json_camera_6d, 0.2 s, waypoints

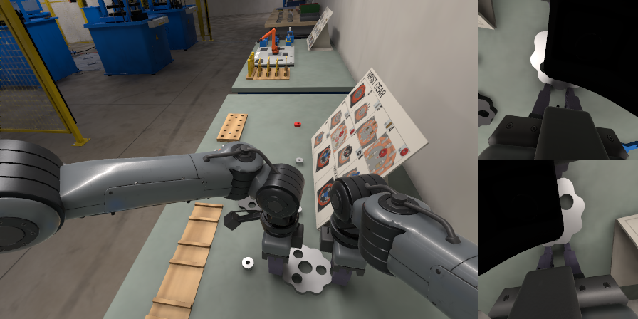R 203 226 492, 9 80 59, 24 -59 77, 24. L 81 217 522, 6 80 60, -24 59 -77, 31. Base. Camera 506, -7 -80 -59
{"right": {"position": [0.203, 0.226, 0.492], "rotation": [-0.966, -0.072, 0.249, 0.242, -0.591, 0.769], "gripper": 0.024}, "left": {"position": [0.081, 0.217, 0.522], "rotation": [0.968, 0.094, -0.231, -0.241, 0.591, -0.770], "gripper": 0.031}, "base": [0.000, 0.000, 0.000]}

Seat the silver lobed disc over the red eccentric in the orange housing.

{"right": {"position": [0.195, 0.218, 0.488], "rotation": [-0.967, -0.084, 0.239, 0.241, -0.593, 0.768], "gripper": 0.024}, "left": {"position": [0.087, 0.209, 0.514], "rotation": [0.968, 0.078, -0.240, -0.238, 0.594, -0.768], "gripper": 0.030}, "base": [0.000, 0.000, 0.000]}
